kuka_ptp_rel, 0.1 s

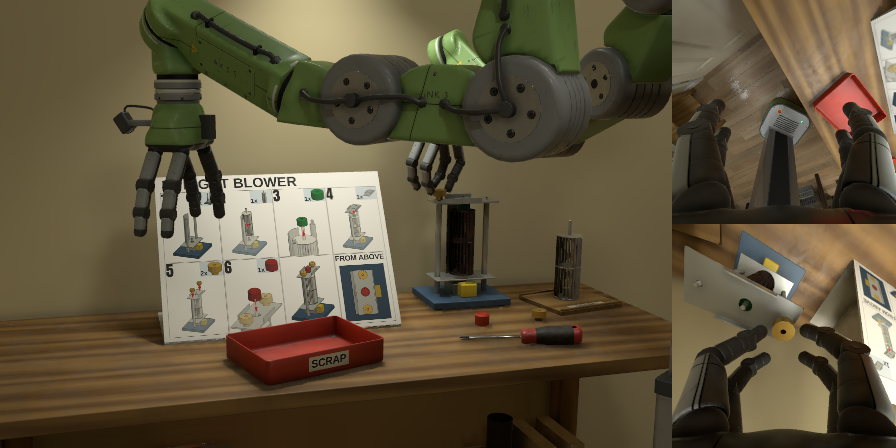R joints 21 30 24 66 125 145 16, 610 -385 1086, 15 -1 -99, 6 100 0, 35, tips 19 -25 146, 18 26 147, -18 25 147, -18 -25 146. L joints 11 -8 88 35 117 152 -138, 516 279 1113, 0 0 -100, 45 -89 0, 126, tips 18 74 147, 18 -74 147, -18 -74 147, -18 74 147. Torso joints 847. Base. Camera -372 916 1298, 68 -71 -18, -72 -69 0

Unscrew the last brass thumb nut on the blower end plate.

R: PTP_REL {A1 -0.52, A2 0.66, A3 -1.34, A4 0.81, A5 -2.69, A6 0.80, A7 11.63}
R: GRIP(34.6)
